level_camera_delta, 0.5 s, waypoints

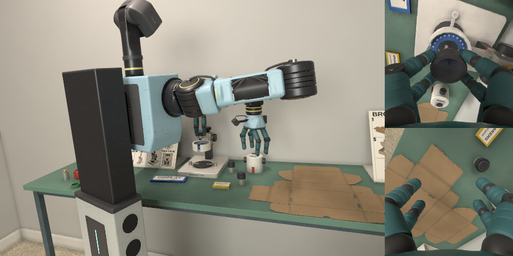R 218 302 1001, 0 100 0, -35 0 94, 74, tips 18 -45 131, 19 45 131, -19 46 131, -19 -45 131. L 21 288 1289, 0 100 1, 9 -1 100, 32, tips 19 24 130, 19 -25 131, -19 -25 131, -19 24 131. Base. Camera 1262, -1 20 98, 100 7 0

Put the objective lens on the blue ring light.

R500500500500500500499t500500500i500500500m500500500r500500500 L499525499500499499485t500489497i500518494m500520494r500481494 B500500500
